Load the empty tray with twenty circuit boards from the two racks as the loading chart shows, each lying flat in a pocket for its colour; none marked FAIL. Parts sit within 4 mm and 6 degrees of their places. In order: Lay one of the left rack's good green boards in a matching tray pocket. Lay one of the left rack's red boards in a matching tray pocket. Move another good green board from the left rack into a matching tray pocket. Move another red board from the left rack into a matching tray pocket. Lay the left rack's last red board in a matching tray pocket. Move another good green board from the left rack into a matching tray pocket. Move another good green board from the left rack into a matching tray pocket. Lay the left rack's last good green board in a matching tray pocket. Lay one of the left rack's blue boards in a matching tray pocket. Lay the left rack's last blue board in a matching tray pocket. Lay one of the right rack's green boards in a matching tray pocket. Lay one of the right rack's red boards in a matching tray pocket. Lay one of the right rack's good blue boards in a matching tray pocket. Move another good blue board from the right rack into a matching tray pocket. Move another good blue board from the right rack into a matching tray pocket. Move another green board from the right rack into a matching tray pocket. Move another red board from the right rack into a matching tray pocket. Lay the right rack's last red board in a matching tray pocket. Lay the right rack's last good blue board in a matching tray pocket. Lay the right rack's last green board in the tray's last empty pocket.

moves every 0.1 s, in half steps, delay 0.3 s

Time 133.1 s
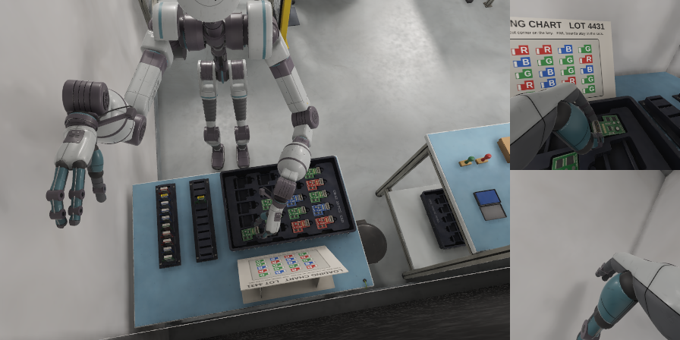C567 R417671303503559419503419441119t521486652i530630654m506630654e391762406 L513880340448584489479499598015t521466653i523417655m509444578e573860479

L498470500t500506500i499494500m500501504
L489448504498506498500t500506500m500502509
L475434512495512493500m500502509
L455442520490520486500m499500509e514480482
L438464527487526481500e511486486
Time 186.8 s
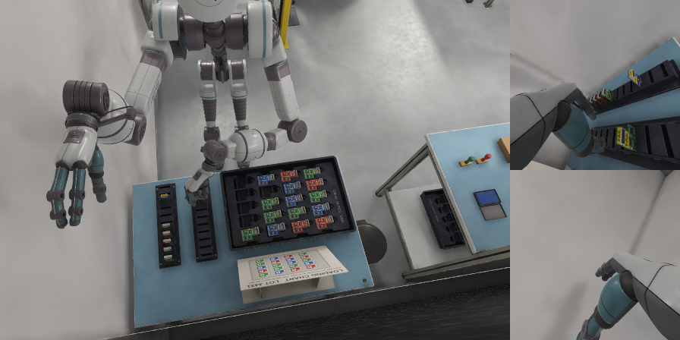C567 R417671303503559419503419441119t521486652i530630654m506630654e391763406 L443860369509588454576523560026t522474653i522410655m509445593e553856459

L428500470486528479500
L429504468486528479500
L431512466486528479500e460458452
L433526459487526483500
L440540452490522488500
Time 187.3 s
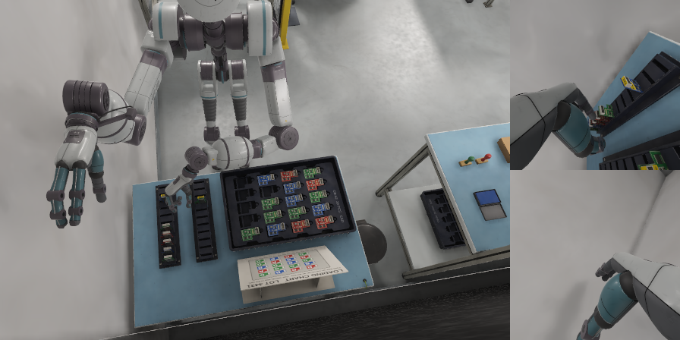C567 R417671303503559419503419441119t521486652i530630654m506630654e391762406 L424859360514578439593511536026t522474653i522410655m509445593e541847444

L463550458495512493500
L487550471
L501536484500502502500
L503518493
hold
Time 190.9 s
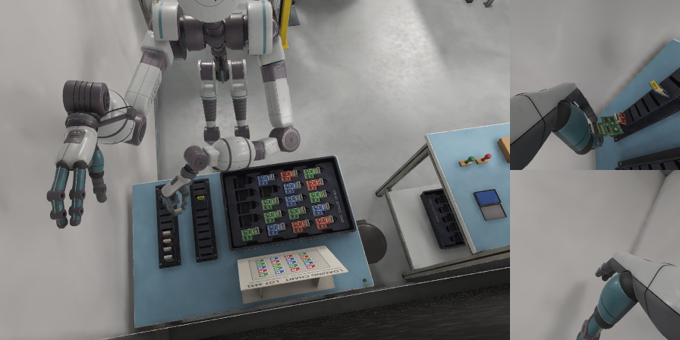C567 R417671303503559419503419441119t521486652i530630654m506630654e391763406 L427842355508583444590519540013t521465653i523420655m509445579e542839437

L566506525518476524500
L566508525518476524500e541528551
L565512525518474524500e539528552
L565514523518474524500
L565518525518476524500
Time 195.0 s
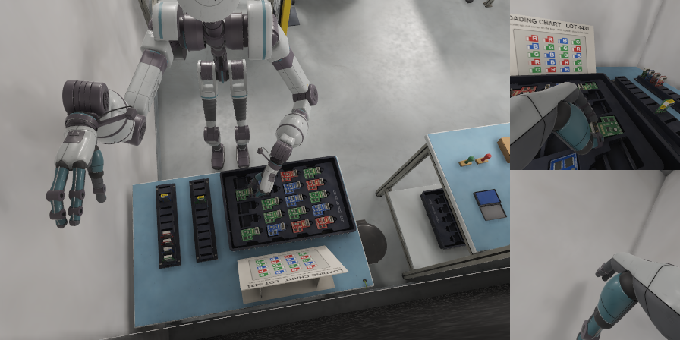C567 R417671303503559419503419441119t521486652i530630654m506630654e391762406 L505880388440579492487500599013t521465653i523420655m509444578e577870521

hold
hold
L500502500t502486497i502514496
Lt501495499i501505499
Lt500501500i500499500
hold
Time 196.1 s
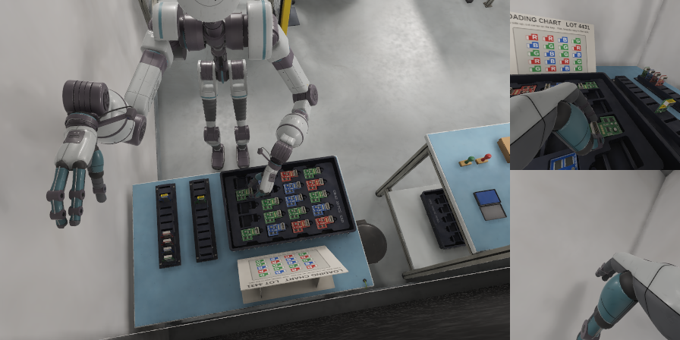C567 R417671303503559419503419441119t521486652i530630654m506630654e391763406 L505880389440579493487499599017t521467653i523418655m509444578e577870521

L476434489492506490500t500504500i499495500m500502509
L453440479487512481500m499501508
L434460471483516474500m499500506
L425474467481518472500m500500503
L425484467481518472500m500499502
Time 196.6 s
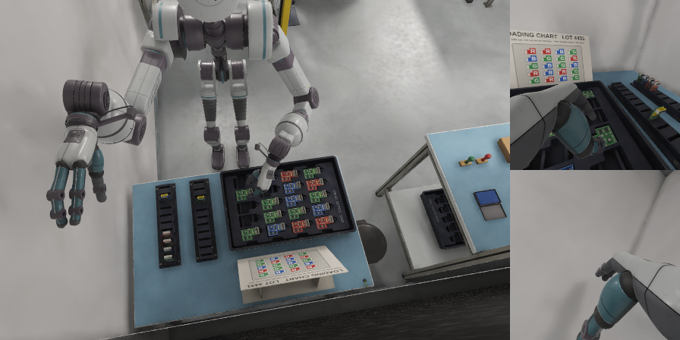C567 R417671303503559419503419441119t521486652i530630654m506630654e391762406 L502868387443582491490504599026t521474653i522410655m509446587e577869515

L427490468481518472500i500501500
L426492470483520472500
L428492470483520472500m500500501
L428494470483520472500
L428496472483522472500
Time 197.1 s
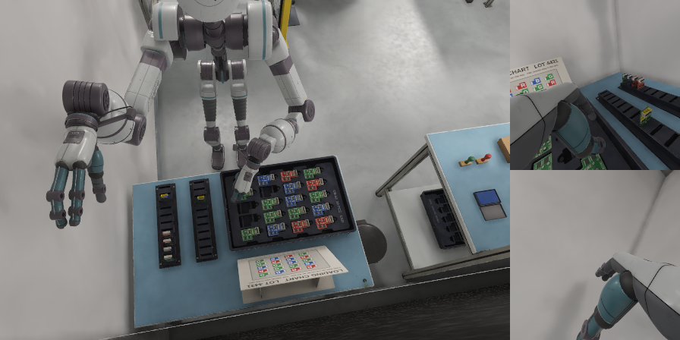C567 R417671303503559419503419441119t521486652i530630654m506630654e391763406 L481863377467593484513521597027t521474653i522410655m508446592e568868492

L428496470483522474500
L430494470484522475500
L432496473484522475500
L434496473484524475500
L434496473484526475500e475472438
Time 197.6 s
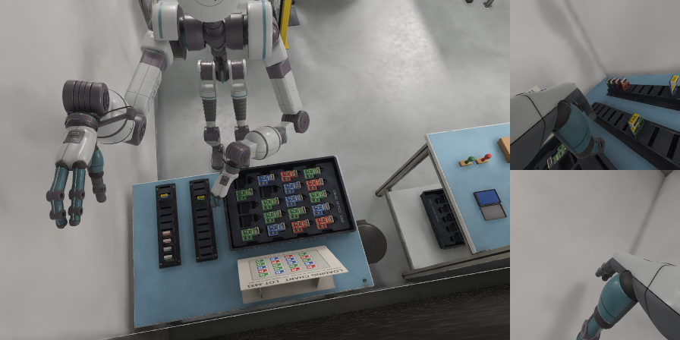C567 R417671303503559419503419441119t521486652i530630654m506630654e391762406 L464862369485596475535529589026t521474653i522410655m509446593e561866478

L436494473486526475500e475468438
L438496474486524475500e472470444
L438496474486526477500
L437498476486526477500
L442498475486526477500
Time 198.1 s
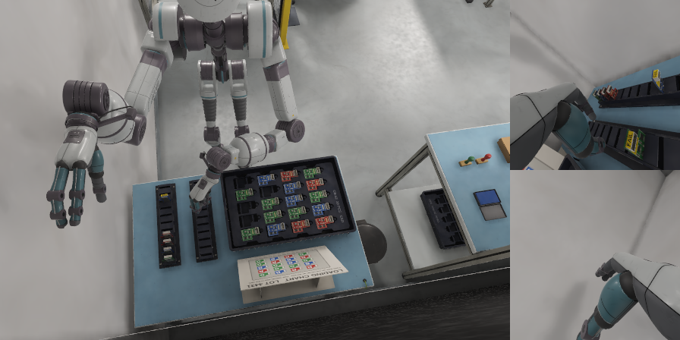C567 R417671303503559419503419441119t521486652i530630654m506630654e391763406 L447861362502593464561528574026t521474653i522410655m509446593e552859462

L441498477486528479500
L444498475486528479500
L444498475486528479500
L444500475486528479500
L444502475486528479500
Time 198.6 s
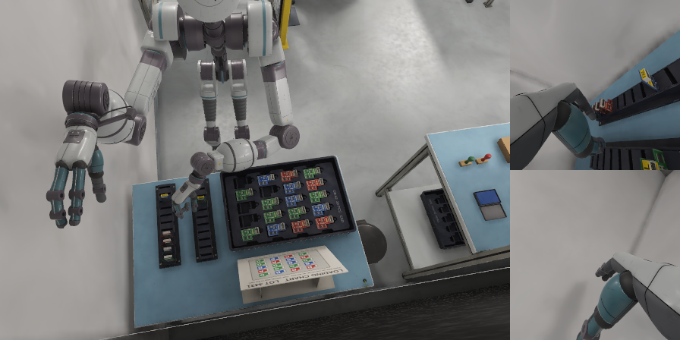C567 R417671303503559419503419441119t521486652i530630654m506630654e391763406 L432860354512586450582520554026t521474653i522410655m509446593e544851448

L446506475486528479500
L448512472486528479500e475458463
L450526466487526481500
L455540459489522486500
L472550464493514493500
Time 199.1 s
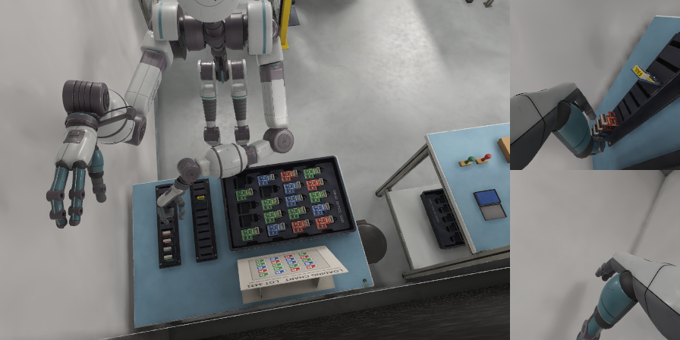C567 R417671303503559419503419441119t521486652i530630654m506630654e391763406 L416860347514575435595507529026t521474653i522410655m509446593e535841437

L491548474
L501534486
L503518494
hold
hold
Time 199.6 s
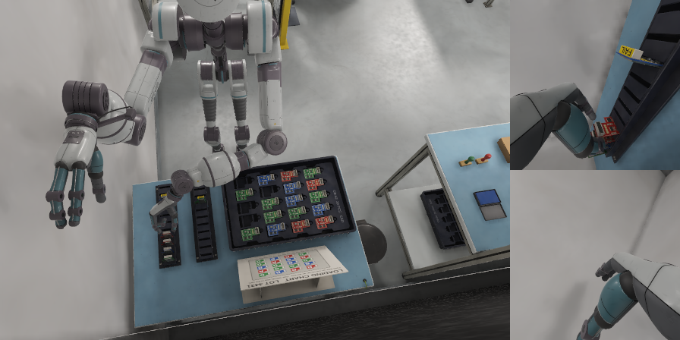C567 R417671303503559419503419441119t521486652i530630654m506630654e391763406 L408871338512569429599499516026t521474653i522410655m509446593e528836432

hold
L500500498
hold
hold
hold
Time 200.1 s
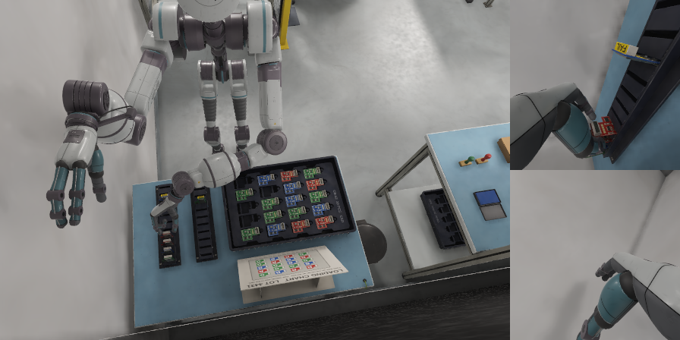C567 R417671303503559419503419441119t521486652i530630654m506630654e391763406 L409872338512569429599500516026t521474653i522410655m509446593e527837433

L500500500t500496500i500504500
L500502498t500495500i500505500
Lt500495500i501505500
Lt500496500i501506500
L500500500t500496500i501505500
Lt500496500i500505500
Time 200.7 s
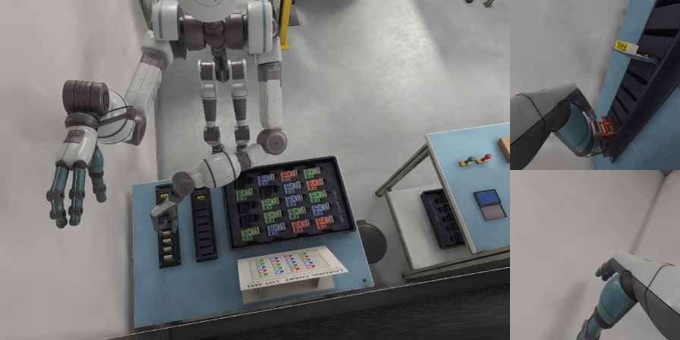C567 R417671303503559419503419441119t521486652i530630654m506630654e391763406 L409872337512569429599500516021t521471653i522414655m509446593e527837433

Lt500496500i500501500
Lt500497499i500505499
Lt501490498i502512497m500500497
Lt502484495i503519494m500501496
L500492500t502483495i503519494m500500496
L500480500t501482495i503519494m500500496
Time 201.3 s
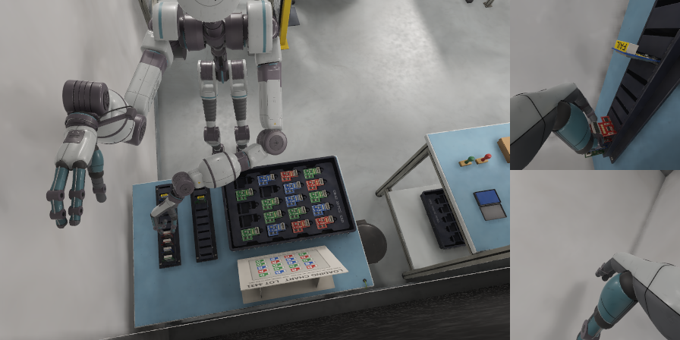C567 R417671303503559419503419441119t521486652i530630654m506630654e391763406 L409872337512569429599500516014t521466653i523418655m509446593e527837433

L500458500m500500496
L500440500m500500496
L500418502m500500496
L503404505e512456472
L526402511505494505500m500500496e530462481
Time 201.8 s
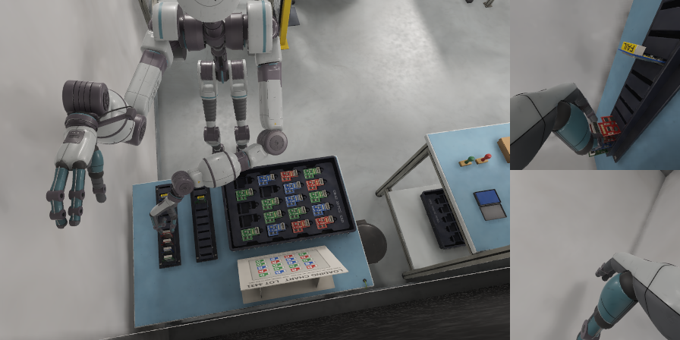C567 R417671303503559419503419441119t521486652i530630654m506630654e391763406 L409868337512569429599500516012t521466653i523420654m509446587e528835432

L553416522508488510500
L574446530513482517500
L583476534516478521500t503482496m500499498
L587496533519474526500
L585500533519474526500
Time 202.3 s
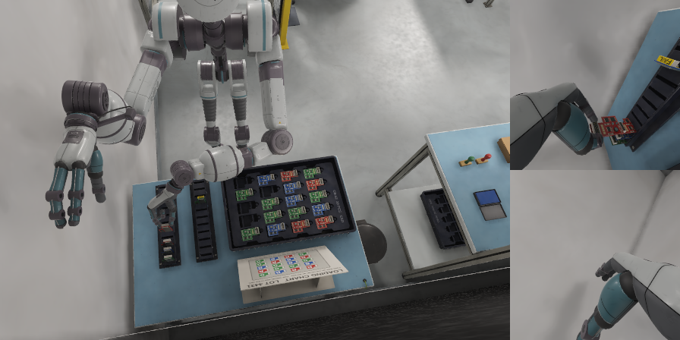C567 R416671303504559419502419441119t521486652i530630654m506630654e391762406 L414845340512571431598503520012t520466653i523420654m509446581e534827428

L583504532518474524500
L583504534518474524500
L585504535519474526500
L587506535519474526500e563530555
L587508533518474524500
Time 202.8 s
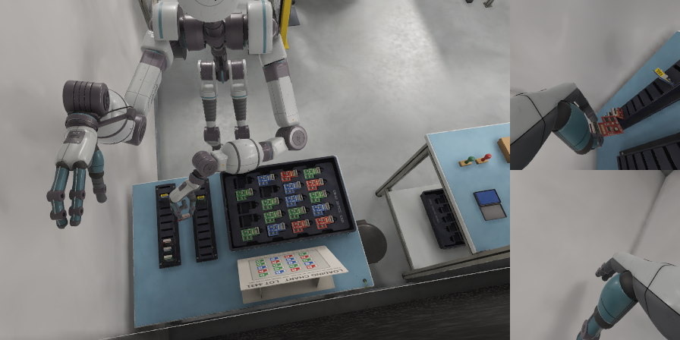C567 R417671303503559419503419441119t521486652i530630654m506630654e391763406 L436842350507583445589519542013t521466653i523420654m509445579e551837438

L585512533518474524500
L583514532520474524500
L583516534520474524500
L585516535518474524500
L585520535518474524500
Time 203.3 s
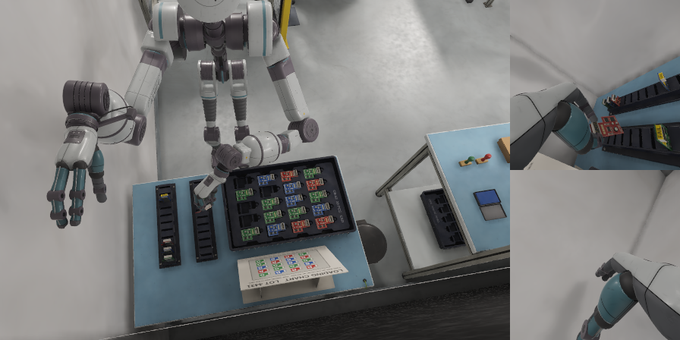C567 R417671303504559419503419441119t521486652i530630654m506630654e391763406 L459843359497592461570530564013t521466653i523420654m509445579e567845454

L583522532517474526500
L583524532517474526500
L583524534520474524500
L583526534520476524500t504481495i503518495m500499500
L581528532518476524500
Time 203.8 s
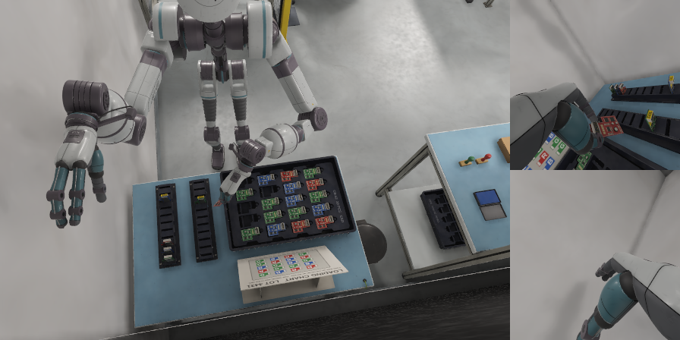C567 R417671303504559419503419441119t521486652i530630654m506630654e391763406 L480848369482595474545531583013t521466653i523420654m509445579e581851474

L583530532518474524500
L581530534518474524500
L581532534518476524500
L581534534518476524500
L581536534518474524500
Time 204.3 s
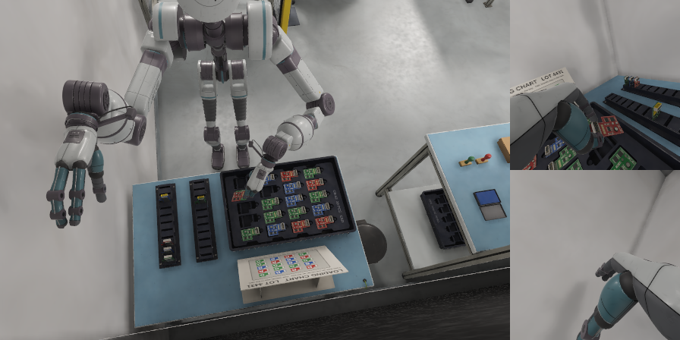C567 R417671303504559419503419441119t521486652i530630654m506630654e391763406 L502855378465592484518523596013t522465653i524420655m509444579e593853496

L581538536518474524500
L583538536518478524500
L573532532513484517500
L560528526506490509500
L540518516
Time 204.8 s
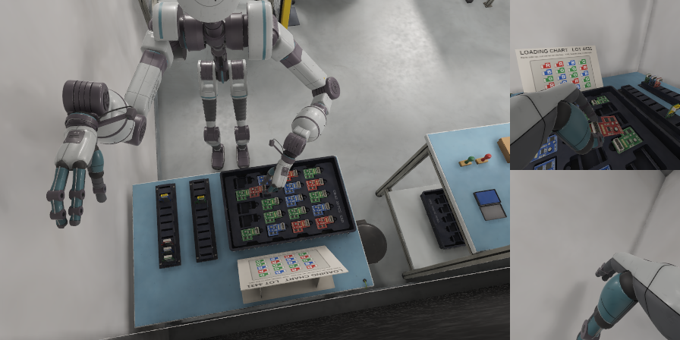C567 R417671303504559419503419441119t521486652i530630654m506630654e391763406 L523864388447584488491508599013t522465653i524420655m509444579e601851519

L521510508502498500500
hold
L500502500
L500500500
hold
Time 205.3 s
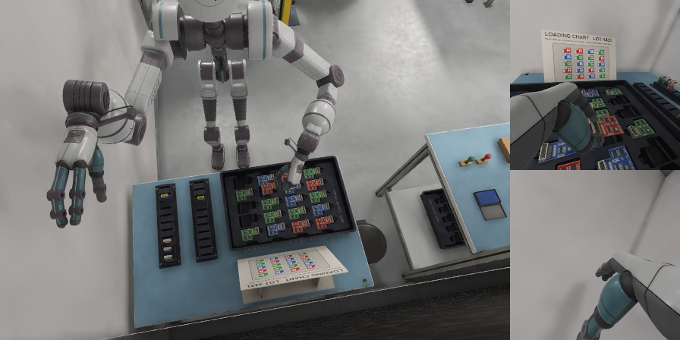C567 R417671303503559419503419441119t521486652i530630654m506630654e391763406 L537869394441580489482501598013t522465653i524420655m509444579e606847532

hold
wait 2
L498512500502504500500
L496528497504506501500
L495540495504506503500
L493542497
